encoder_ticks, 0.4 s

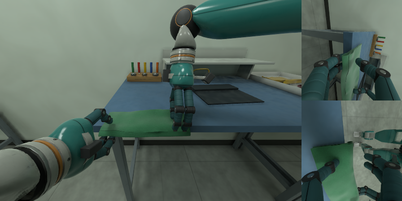R joints 81 38 -71 86 97 -91 -117, 422 -71 880, -30 5 -95, -95 -1 30, 60, tips 0 -39 145, 12 38 147, -12 38 146. L joints 94 35 -129 135 -1 -99 -36, 407 117 862, 88 -9 -47, 47 0 88, 17, tips 0 18 146, 12 -17 146, -12 -17 146. Torso joints 479. Base. Head 0 29. Camera 199 0 1061, 88 0 -48, 0 -100 0
2972,2483,1241,3026,3152,1010,720,60,0,-39,145,12,38,147,-12,38,146,3116,2451,579,3579,2037,917,1636,17,0,18,146,12,-17,146,-12,-17,146,479,0,0,2048,2048,2372

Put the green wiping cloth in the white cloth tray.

2971,2482,1240,3022,3154,1009,717,62,0,-41,145,12,38,147,-12,38,146,3121,2457,581,3569,2039,934,1634,18,0,18,146,12,-17,147,-12,-17,147,479,0,0,2048,2048,2372
